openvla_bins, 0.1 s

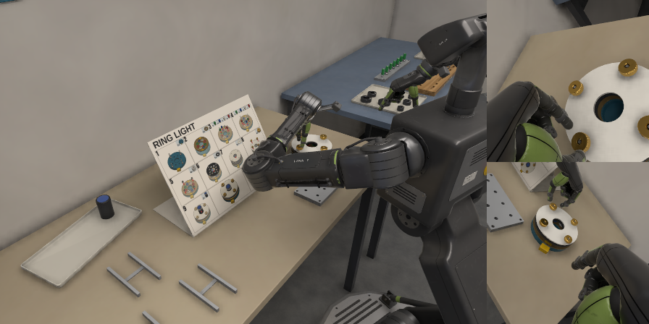R 539 -184 1293, 1 84 54, -98 -11 18, 72, tips 15 -12 123, 15 105 124, 7 44 75, -10 40 67, -21 39 59. L 208 -77 1355, 3 83 56, 16 55 -82, 16, tips 15 -25 124, 16 -69 126, 7 -44 74, -10 -40 66, -22 -39 59. Base. Camera 1614, -2 -83 -55

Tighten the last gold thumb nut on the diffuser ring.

128 128 128 128 128 128 190 128 128 128 128 128 128 128 128 128 128 128 128 128 128 128 128 128 128 128 116 120 44 128 128 128 128 128 128 128 128 128 128 128 128 128 128 128 128 128 128
